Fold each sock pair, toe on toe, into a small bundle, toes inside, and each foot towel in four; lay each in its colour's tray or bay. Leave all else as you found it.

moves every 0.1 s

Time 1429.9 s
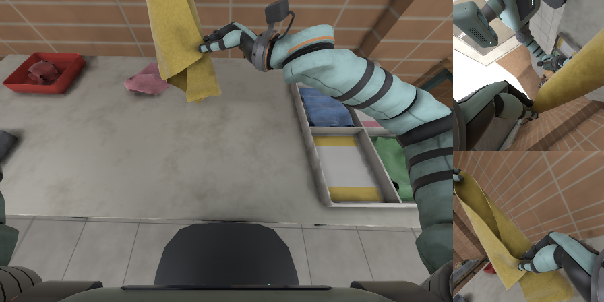C562 R487542339403523497497500600000t513533606i518539605m506540607e596556292 L472491347572527564433501574000t512466606i518456606m503465604e400530296 E500549

R504493497500500497500 L497498500499482501500
R505494497501500497500 L497499500499482501500
R504493497501500498500 L498498499499482500500
R504494497500500497500 L498500500499482501500
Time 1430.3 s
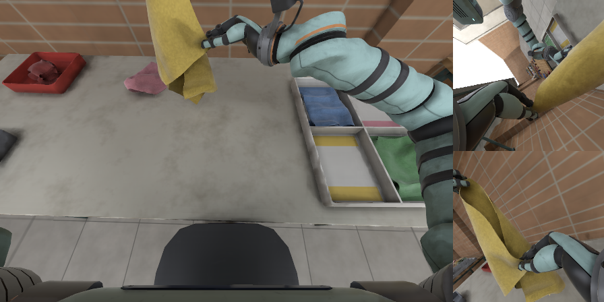C563 R489540338404527497497500600000t513533606i518539605m506540607e598552292 L470491348551529581415501553000t512466606i518456606m503466603e394530293 E500549

R504493497500500497500 L497500500499482501500
R505493497500500497500e504486498 L498499500499482501500
R505493497500500497500e505486498 L498499501499483501500
R504493498500499497500 L498499501498483500500
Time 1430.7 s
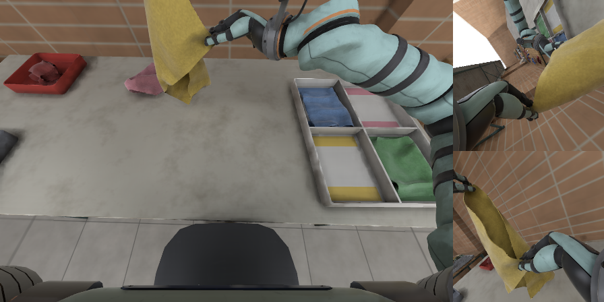C562 R491538337405531497496500600000t513533606i518539605m506540607e600547292 L468492349526532591404501528000t512466606i518456606m503466603e390525288 E500549

R505494500501498495500 L498500502495484500500
R505492501501498495500 L498499502493484500500
R505493501500498495500 L498499501493484500500
R506492500500498494500 L498499501494484499500
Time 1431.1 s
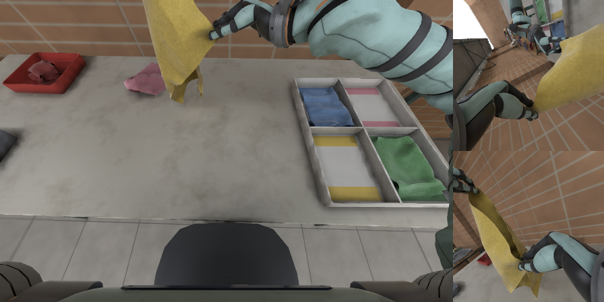C562 R493535338408539494493500600000t513533606i518539605m506541607e601540291 L466493351504541591400503503000t512466606i518456606m503465603e390518286 E500549

R506491500501498494500 L497499501494484499500
R505492501501498495500 L497499501494484499500
R505492500501498495500 L497499502494484499500
R506492500501498495500 L497499502493484500500
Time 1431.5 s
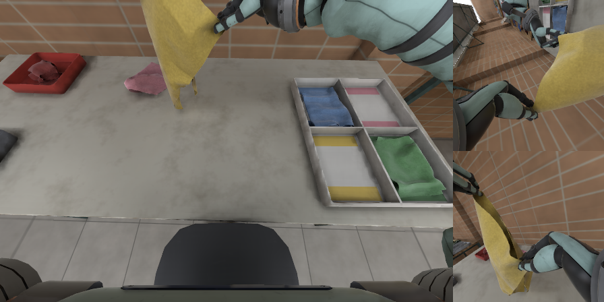C562 R495533338412546491490500600000t513533606i518539605m506541607e602534290 L464494352482549585403503478000t512465606i518456606m503465603e393512287 E500549

R506492500500499495500 L497499501493484500500
R505493500500499495500 L498499502494484499500
R505493501501498494500 L498500502494484499500
R505491503502498493500 L497500501493487496500
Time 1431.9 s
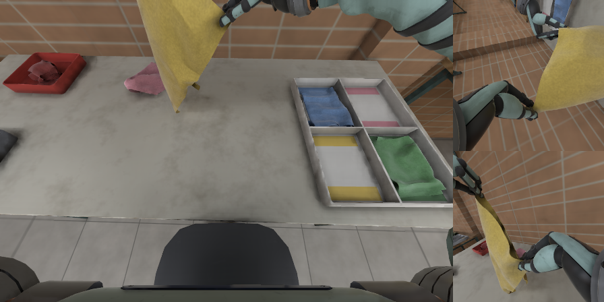C562 R498530339416554490488500599000t513533606i518539605m506541607e602530290 L462494353464558573411501455000t512465606i518456606m503465603e399506288 E500549

R505488504502498493500 L497499500491489493500
R505487504502498492500 L496500500490490491500
R505487504503497491500 L496501499491491490500
R504487504503497492500 L496501499491491490500
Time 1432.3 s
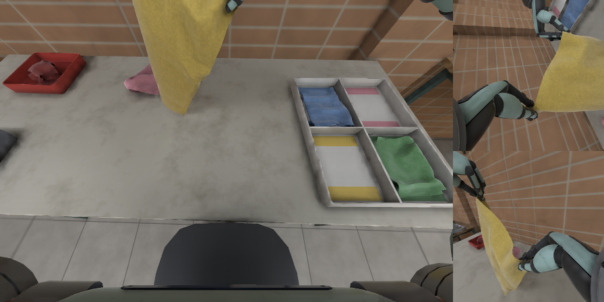C562 R500526342423563489484499599000t513533606i518539605m506541607e600525290 L460496353463571559418505443000t511465606i518456606m503465603e402502288 E500549

R504487505503498492500 L495501500491491490500
R504488505503498492500 L495501500491491490500
R504487504504498492500 L495500500490491490500
R504487504504498491500 L494501501490490490500
